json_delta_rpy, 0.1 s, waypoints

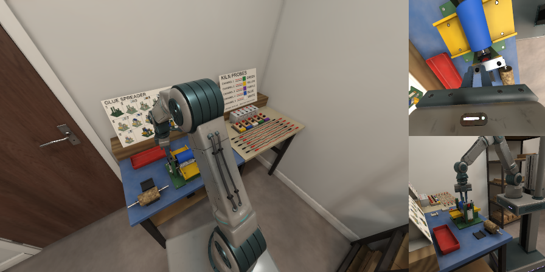R 541 142 991, 1 0 -100, -100 5 -1, 16. Base. Camera 3 122 1543, 71 -25 -66, -33 -94 0

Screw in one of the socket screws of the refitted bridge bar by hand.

{"arm": {"position": {"x": 0.0, "y": 1.4, "z": -0.1}, "rotation": {"roll": -0.4, "pitch": 0.3, "yaw": 30.5}}, "base": {"forward": 0.2, "left": 0.0, "turn_left": 0.0}}
